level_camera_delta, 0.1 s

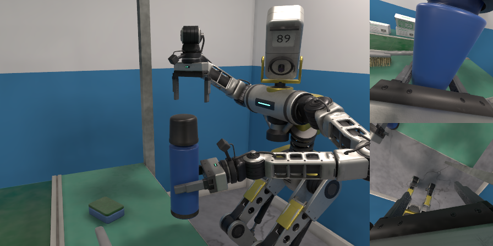R 21 160 1018, 0 100 0, -87 0 50, 110. L -21 336 713, -98 18 -11, -11 -1 99, 72. Camera 476, 0 24 97, 100 1 0

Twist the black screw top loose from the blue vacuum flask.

R500500500 L492517470500493500490
